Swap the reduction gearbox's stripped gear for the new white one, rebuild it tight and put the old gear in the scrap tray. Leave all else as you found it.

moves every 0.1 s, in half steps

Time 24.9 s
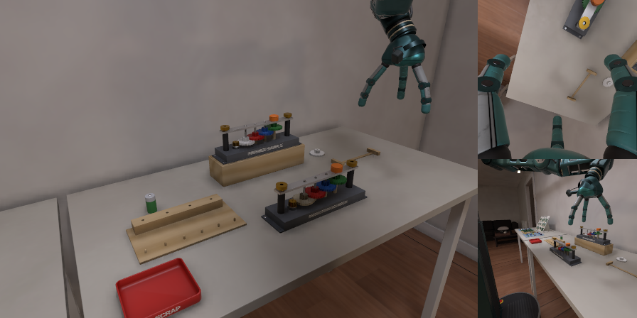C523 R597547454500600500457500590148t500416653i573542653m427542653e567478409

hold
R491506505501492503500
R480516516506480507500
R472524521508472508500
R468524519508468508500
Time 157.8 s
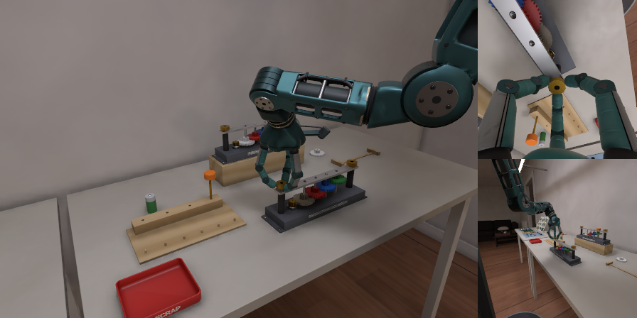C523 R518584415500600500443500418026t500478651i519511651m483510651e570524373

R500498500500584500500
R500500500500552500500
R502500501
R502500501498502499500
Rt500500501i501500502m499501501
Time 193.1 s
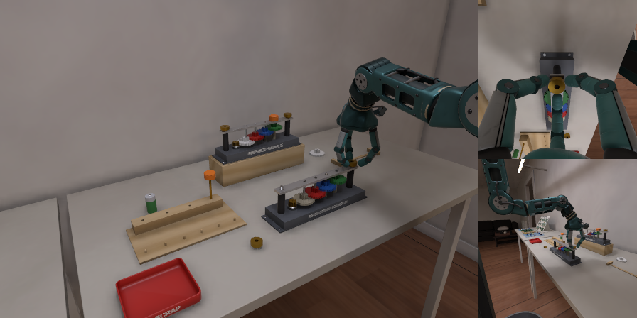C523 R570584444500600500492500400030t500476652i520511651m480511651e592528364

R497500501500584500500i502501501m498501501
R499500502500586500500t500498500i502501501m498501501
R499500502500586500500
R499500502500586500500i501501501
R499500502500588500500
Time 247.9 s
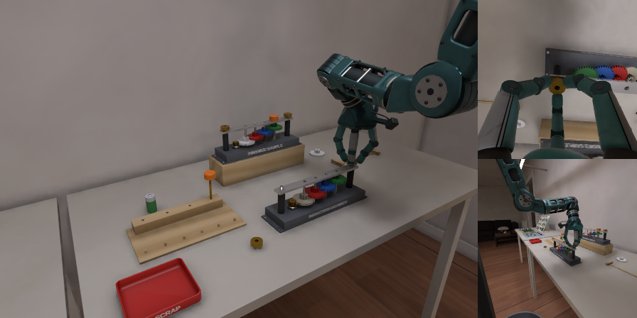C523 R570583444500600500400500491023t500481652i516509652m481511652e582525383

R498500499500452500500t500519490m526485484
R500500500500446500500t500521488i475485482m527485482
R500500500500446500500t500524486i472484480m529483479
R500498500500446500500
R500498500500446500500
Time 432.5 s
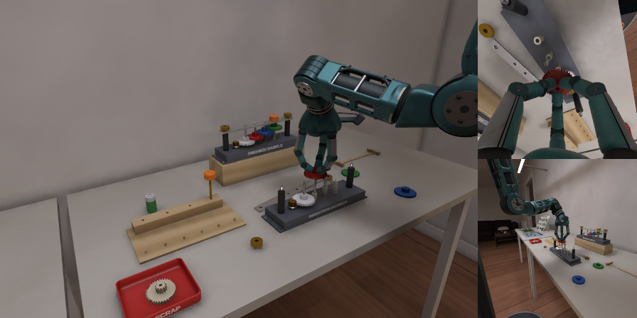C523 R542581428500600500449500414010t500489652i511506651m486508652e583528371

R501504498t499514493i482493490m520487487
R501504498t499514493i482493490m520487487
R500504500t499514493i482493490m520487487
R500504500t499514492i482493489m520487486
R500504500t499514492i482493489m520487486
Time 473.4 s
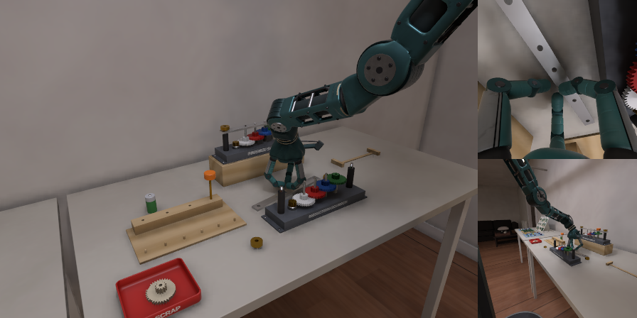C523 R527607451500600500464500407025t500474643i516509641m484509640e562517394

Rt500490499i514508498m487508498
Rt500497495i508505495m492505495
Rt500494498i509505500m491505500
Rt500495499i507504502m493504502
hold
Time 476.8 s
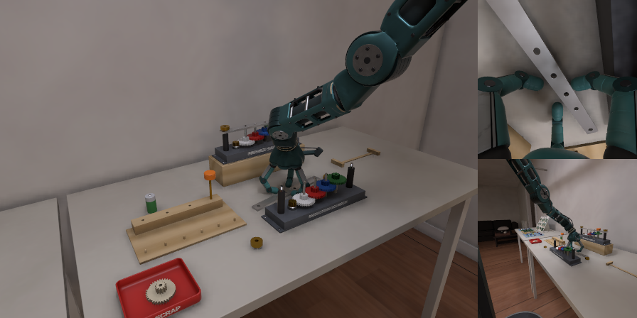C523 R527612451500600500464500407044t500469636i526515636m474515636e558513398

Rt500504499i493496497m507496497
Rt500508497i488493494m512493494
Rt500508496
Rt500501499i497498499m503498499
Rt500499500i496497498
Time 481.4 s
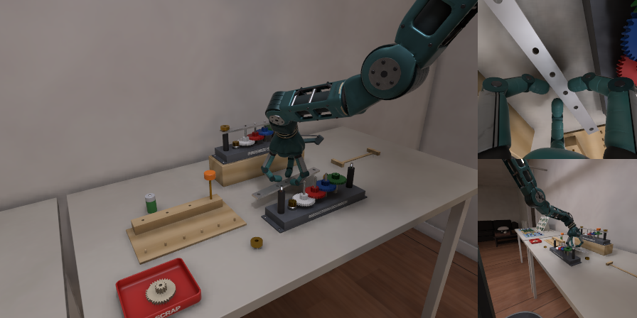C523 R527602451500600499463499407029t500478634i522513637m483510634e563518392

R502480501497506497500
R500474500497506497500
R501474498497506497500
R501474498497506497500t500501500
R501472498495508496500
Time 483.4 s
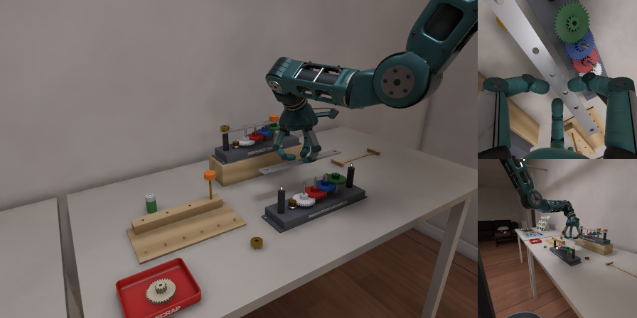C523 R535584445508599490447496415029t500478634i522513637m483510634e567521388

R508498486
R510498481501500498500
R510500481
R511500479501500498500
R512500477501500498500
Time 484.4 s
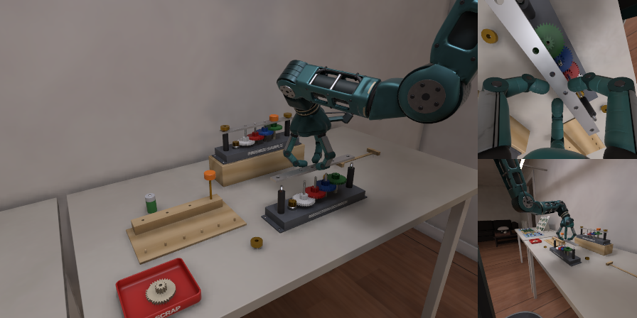C523 R541584434510599491447498415029t500478634i522513637m483510634e575525380

R508502486
R507502490
R505502489
hold
hold
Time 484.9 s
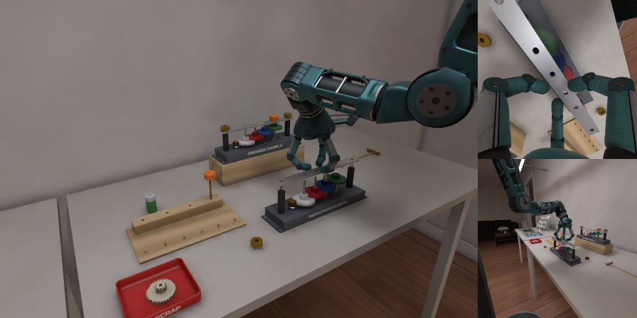C523 R543585431510599491447498415029t500478634i522513637m483510634e577526377

hold
R502502501
R502504501
R501506498
R501504498
R500502500
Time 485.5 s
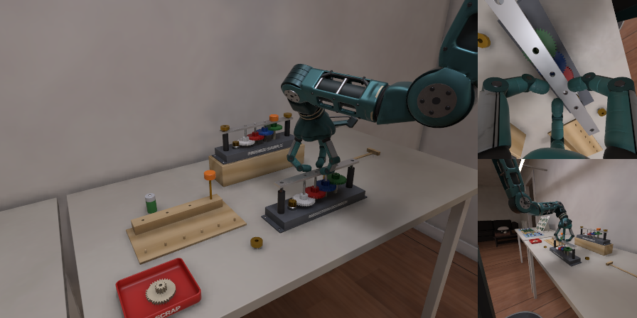C523 R543586431510599491447498415029t500478634i522513637m483510634e577526377

hold
R500500500
hold
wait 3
R501502498
hold
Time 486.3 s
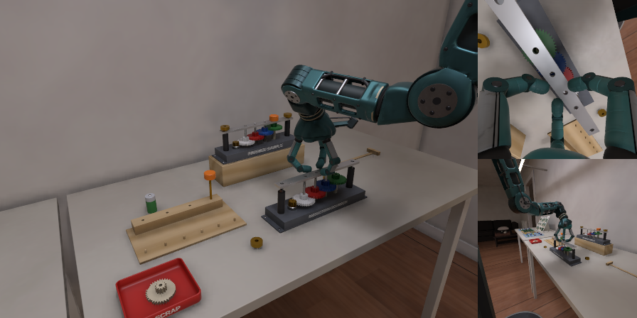C523 R543586431510599491447498415029t500478634i522513637m483510634e577526377

R500502500
hold
R500502500
R500502500
R500502500
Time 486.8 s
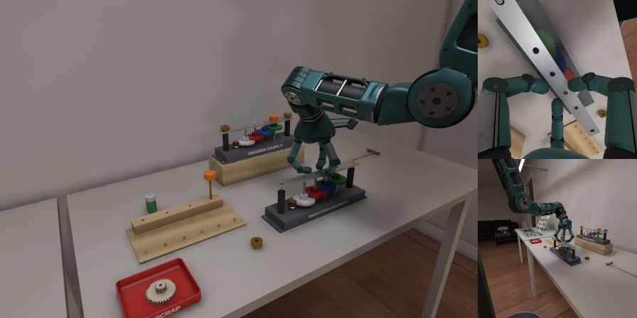C523 R543587431510599491447498415029t500478634i522513637m483510634e577526377

R500502500
hold
R500500500
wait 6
R499500502
hold
hold
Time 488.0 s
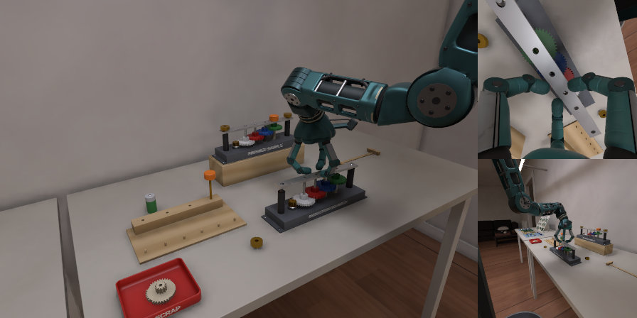C523 R543587431510599491447498416028t500479634i522513637m483510634e577526377

hold
hold
hold
hold
hold
hold
hold
hold
hold
hold
hold
hold
hold
hold
hold
hold
hold
hold
hold
hold
hold
hold
hold
hold
hold
R500502500
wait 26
R499500502
hold
hold
hold
hold
hold
hold
hold
hold
hold
hold
hold
hold
hold
hold
hold
hold
hold
hold
hold
hold
hold
hold
hold
hold
R500500500
hold
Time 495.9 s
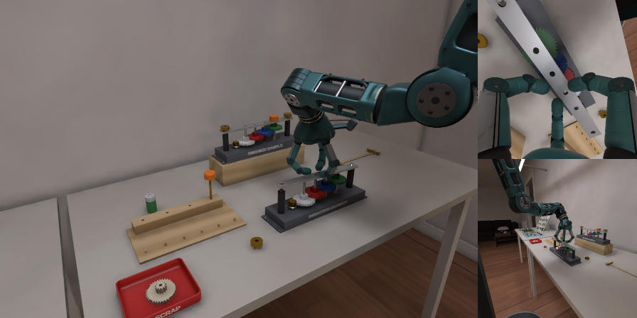C523 R543588431510599491446498416028t500479634i522513637m483510634e577526377

R500502500
hold
R500502500
hold
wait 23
R500502500
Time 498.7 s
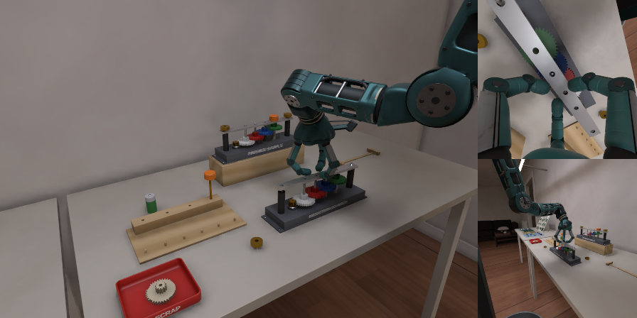C523 R543588431510599491446498416028t500479634i522513637m483510634e577526377

R500502500501500498500
R500502500
hold
R500502500
R500502500
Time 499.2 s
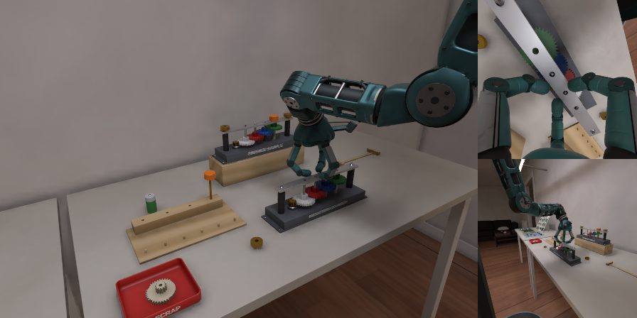C523 R543589431511599492446499416028t500479634i522513637m483510634e577526377

R500502500501500498500
R498502499
R498502499
R500502500
hold
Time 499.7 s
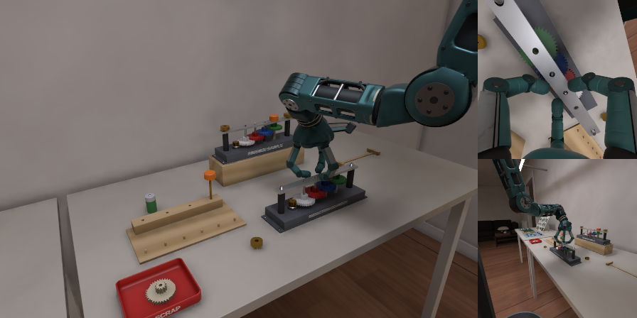C523 R543590431511599492446499416028t500479634i522513637m483510634e576526378

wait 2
R500500500
R500502500m504498498
Rt500498501i494497496m501499499
Rt500494502i500500498m495503501
Rt500491503i504502500m492505503
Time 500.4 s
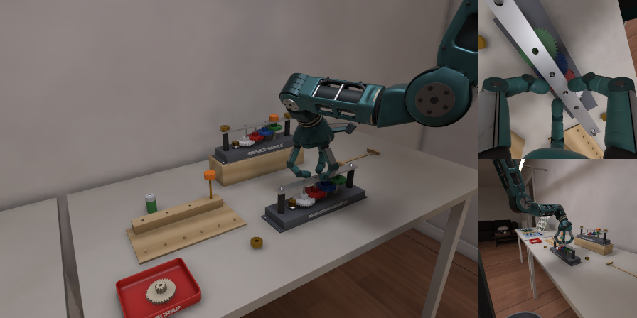C523 R543590431511599492446499416030t500477634i522513636m482510634e576526377

Rm491505502
Ri504502501
Rm498501500
hold
hold
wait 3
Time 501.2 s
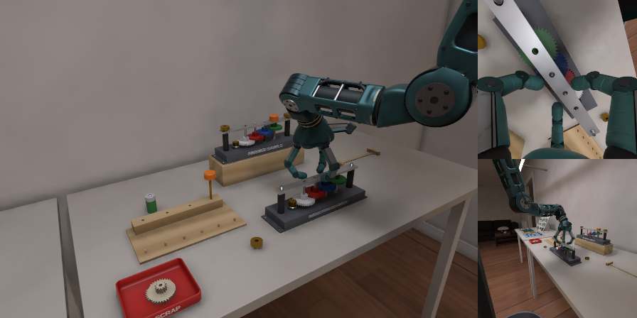C523 R543590431511599492446499416044t500469637i526515637m474515636e576526377

R500492500
R500484500
R500482500
R500484500
R499484502
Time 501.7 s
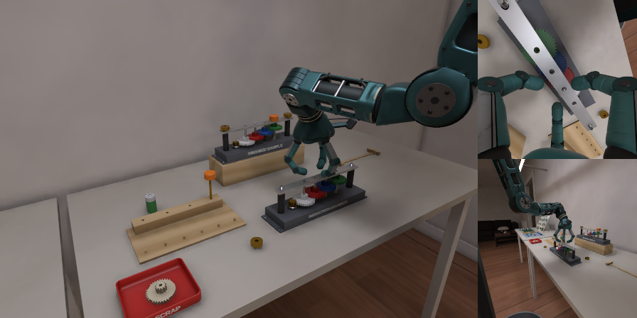C523 R543587431511599492446499416044t500469637i526515637m474515636e576526377

R499484502
hold
hold
R500500500
hold
R500498504502498501500t500498500i502501500m498501501
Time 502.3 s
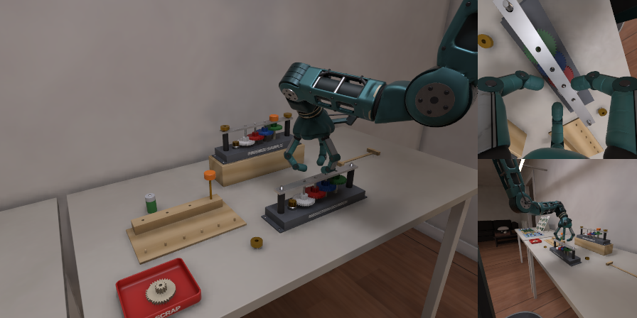C523 R543584431511599492446499416044t500469637i526515637m474515636e576526377

R505486524507490509500
R512476549510480517500
R520480561508476517500t500496505i505503507m495503507
R526492566506474511500t500497504i502501503m497502503
R531502570504472506500t500495507i506503509m494504509
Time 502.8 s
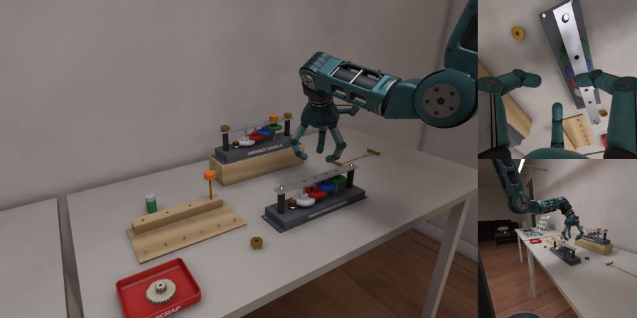C523 R547581446500600499464499407055t500465641i531518641m469518641e581527378

R537510572504472502500i501501502m499501502
R542516570502472501500t500494507i505503508m495503508
R545522567502470501500t500499502i500500501m500500501
R541528557502468501500t500497505i505503507m496503507
R533536545502466501500t500500501i501500501m500500501
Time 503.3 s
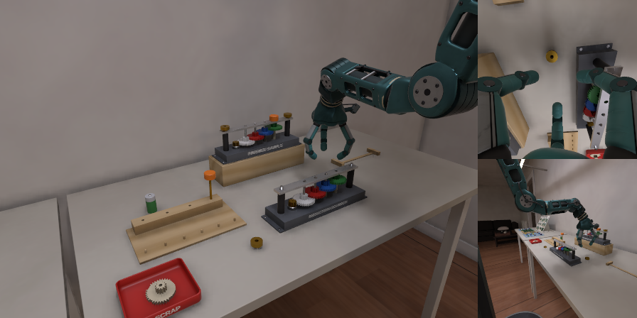C523 R558587463500600499492499400067t500459649i537521650m463521650e583525385

R525544533503466499500t500493504i505503504m495503504
R522546525503470499500t500489503i508505502m492505502
R513530514500482500500t500484502i513507502m487508502
Rt500483501i515509501m485509501
Rt500484500i515508500m485509500
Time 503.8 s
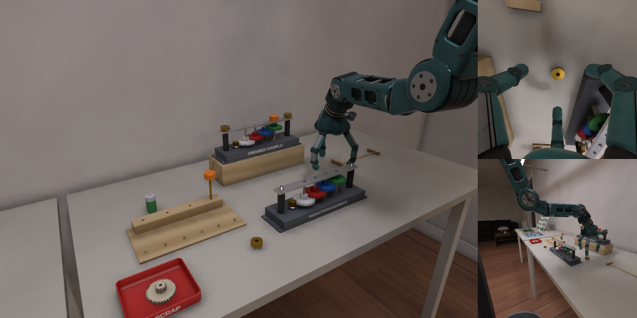C523 R562594468500600499510499401097t500443652i549528653m451528653e584524389

R499500497502500501500t500489500
hold
hold
hold
Rt500498500i502501500m498501500
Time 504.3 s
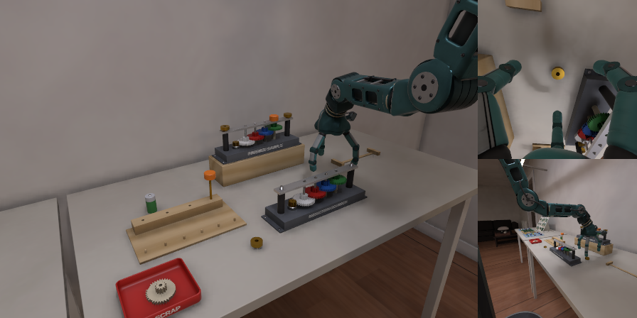C523 R561594468500600500510500401120t500432652i559534652m441534653e584525389

Rt500493501i506504501m494504501
Rt500488500i511506500m489506500
Rt500487500i511507500m489506500
Rm493504499
hold
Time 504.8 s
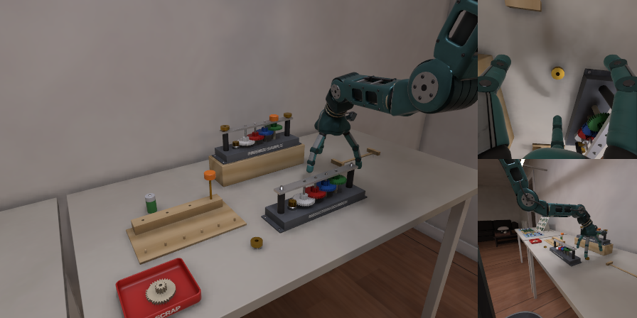C523 R561594468500600500510500401148t500417653i572542653m428542653e584525389

hold
hold
R500502500t500504500i498499500m502499500
R500506500t500509500i493496500m507496500
R500508500t500512500i490494500m511494500
R500510500t500510500i491495500m510494500
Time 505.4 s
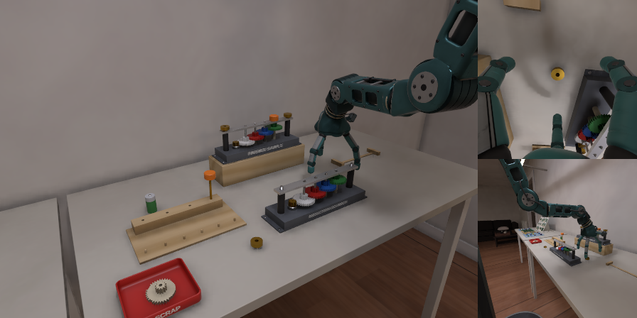C523 R561595468500600500510500401139t500423653i568539653m432539653e584524389

R500510500t500507500i491495500m510494500
R500508500t500505500i491495500m510494500
R500508500t500504500i491495500m510494500
R500508500t500506500i491495500m510494500
R500508500t500507500i491495500m510494500
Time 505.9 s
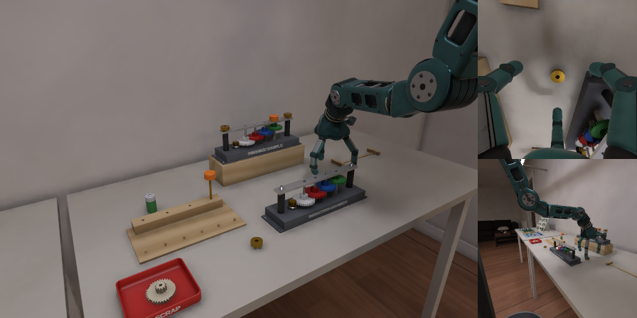C523 R561598468500600500510500401106t500435653i552530653m450529653e584524389

R500508500t500508500i490494500m510494500
R500508500t500508500i490494500m510494500
R500508500t500508500i490494500m510494500
R500508500t500509500i490494500m510494500
R500508500t500508500i489494500m511494500
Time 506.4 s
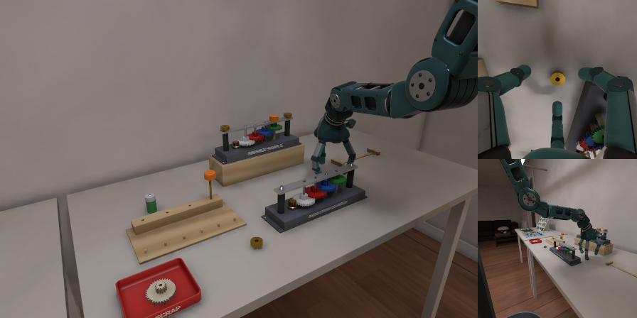C523 R561600468500600500510500401074t500448653i538522653m465520653e584524390

R500508500t500511500i489494500m511494500
R500508500t500512500i489494500m505497500
R500506500t500513500i495497500m505497500
Rt500513500i496498500
Rt500506498i492495497m508495497
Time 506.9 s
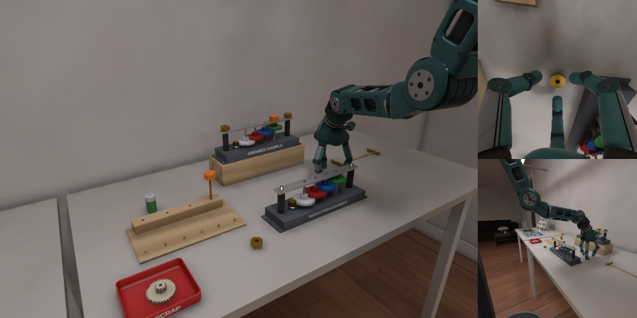C523 R561602468500600500510500401044t500466653i525515653m475514653e583524390

Rt500519492i475486487m524486487
Rt500502500i498499500m501499500
R501506498t500511497i491495496m509495496
R501512498t500495504i513508506m487508506
R500514500t500496502
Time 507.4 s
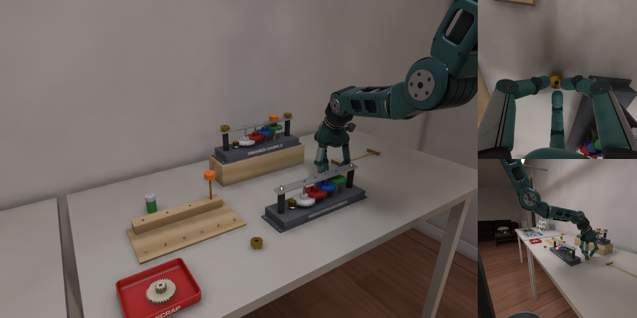C523 R562603467500600500510500401018t500479650i513508649m487508648e583524391

R498514499
R499512497
R500508500
R502506501
R502506501
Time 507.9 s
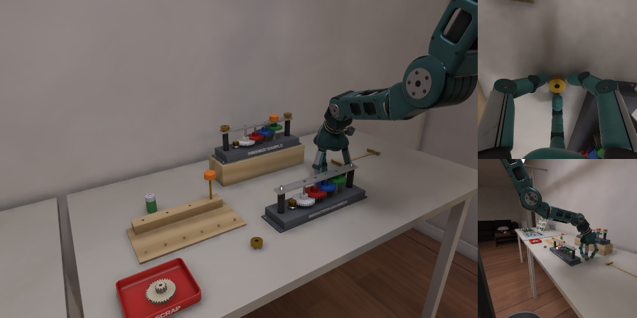C523 R562606467500600500510500401037t500473652i523513652m477513652e583523392

R500504500
hold
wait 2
Rt500503500i498499500m502499500
Rt500505500i496497500m504498500
Rt500505500
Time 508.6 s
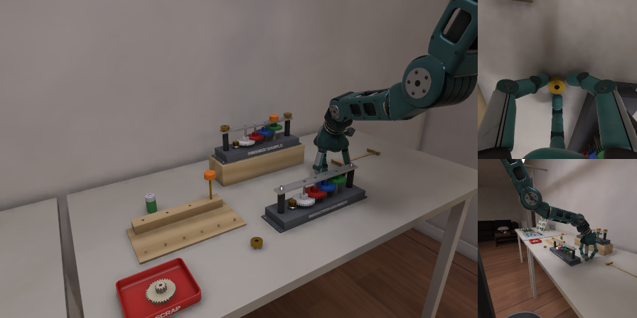C523 R562607467500600500510500401031t500476652i521512653m479512652e583523392

Rt500505500i496497500m504498500
Rt500505500i496497500m504498500
Ri496498500m504498500
Rt500506497i492495496m508496496
Rt500518490i477487485m522487486
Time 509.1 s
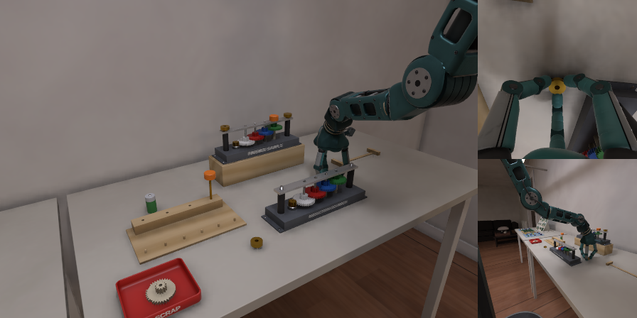C523 R562607467500600500510500401022t500481652i517510652m483510652e583523392

Rt500526485i468482476m531482477
R500500500t500520490i476486484m523487485
hold
Rt500520489
Rm522487486
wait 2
R500490500
